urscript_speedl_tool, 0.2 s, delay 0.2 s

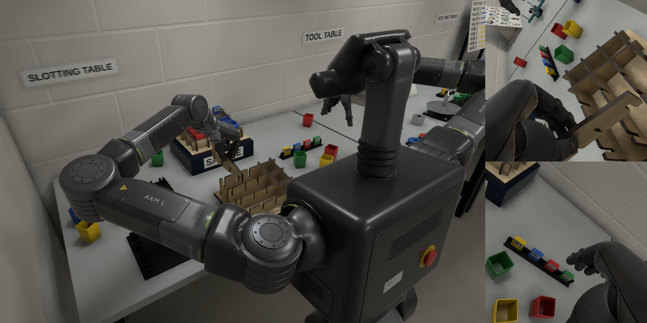R 319 429 974, 0 100 0, -54 0 84, 96, tips 15 -12 123, 21 106 124, 4 106 125, -13 107 122, -28 104 102. L -55 476 792, -8 98 19, -85 3 -53, 0, tips 15 -39 124, 23 -55 125, 6 -54 125, -10 -42 56, -22 -42 51. Base. Camera 634, -1 53 85, 100 1 0

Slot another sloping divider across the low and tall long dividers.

speedl(in_tool([-0.002, 0.001, 0.001, 0.00, 0.00, 0.00]), a=5) # right
rq_move(0) # right
set_thumb([0.000, 0.000, 0.000]) # right
set_index([0.000, 0.000, 0.000]) # right
set_middle([0.000, 0.000, 0.000]) # right
set_ring([0.000, 0.000, 0.000]) # right
set_little([0.000, 0.000, 0.000]) # right
speedl(in_tool([0.106, -0.157, 0.011, 0.00, 0.00, 0.00]), a=5) # left
rq_move(255) # left
set_thumb([0.000, 0.000, 0.000]) # left
set_index([0.000, 0.000, 0.000]) # left
set_middle([0.000, 0.000, 0.000]) # left
set_ring([0.000, 0.000, 0.000]) # left
set_little([0.000, 0.000, 0.000]) # left
set_base([0.000, 0.000, 0.00])
